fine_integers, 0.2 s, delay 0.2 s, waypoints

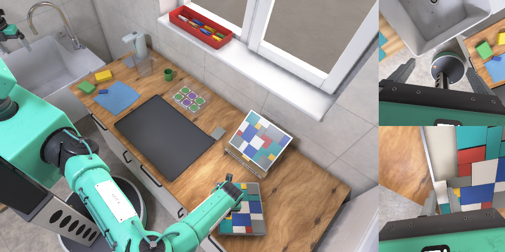R 258 -709 51, 0 0 -100, 52 -85 0, 25. L 348 506 303, 0 0 -100, 59 -80 0, 110. Base. Camera -38 -731 1065, 48 29 -83, 52 -85 0
25783,-70863,5080,-30221,-8483,31,2456,34812,50577,30315,-29838,-9821,59,11000,0,0,0

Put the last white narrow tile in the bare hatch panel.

25798,-70960,4385,-30251,-8349,45,1965,34826,50579,30364,-29952,-9669,31,11000,-22,-39,0
